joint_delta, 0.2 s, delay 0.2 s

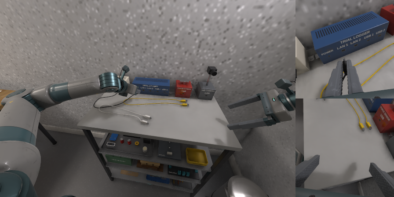R joints 66 54 -47 107 -79 80 -34, 611 -216 82, 18 62 -76, 98 -17 9, 128. L joints 74 62 -69 128 -135 73 61, 667 288 74, 78 -10 -62, -13 -99 0, 11. Torso joints 562. Base. Head 20 36. Camera 137 29 452, 76 27 -60, 33 -94 0

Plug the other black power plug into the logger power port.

R501500500500501500500500 L486437483448402628625489
